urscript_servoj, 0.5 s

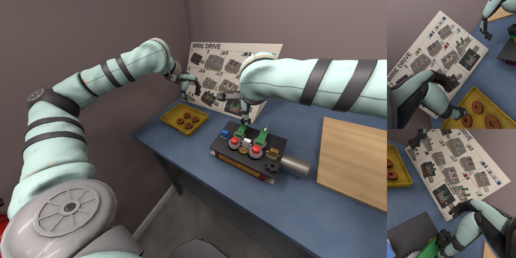R joints 120 21 -83 78 98 -86 100, 561 128 111, -1 0 -100, 98 22 -1, 67, tips 4 -4 103, 20 76 106, 6 76 105. L joints 75 94 -46 107 110 -76 45, 552 343 144, 0 1 -100, -97 22 0, 48, tips 13 -9 105, 20 -70 105, 5 -70 106. Torso joints 160. Base. Camera 190 50 415, 54 47 -70, 55 -83 -13
servoj([2.0912, 0.3745, -1.4500, 1.3585, 1.7018, -1.5082, 1.7436]) # right
rq_move(43) # right
set_thumb([0.004, -0.004, 0.103]) # right
set_index([0.020, 0.076, 0.106]) # right
set_middle([0.006, 0.076, 0.105]) # right
servoj([1.3078, 1.6456, -0.7986, 1.8649, 1.9190, -1.3235, 0.7871]) # left
rq_move(102) # left
set_thumb([0.013, -0.009, 0.105]) # left
set_index([0.020, -0.070, 0.105]) # left
set_middle([0.005, -0.070, 0.106]) # left
set_torso([0.160])
set_base([0.000, 0.000, 0.0000])

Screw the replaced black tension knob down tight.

servoj([2.1075, 0.4358, -1.4652, 1.5104, 1.7000, -1.5331, 1.8606]) # right
rq_move(67) # right
set_thumb([0.013, 0.004, 0.105]) # right
set_index([0.020, 0.075, 0.105]) # right
rq_move(100) # left
set_middle([0.005, -0.070, 0.105]) # left
set_base([0.000, 0.000, 0.0004])
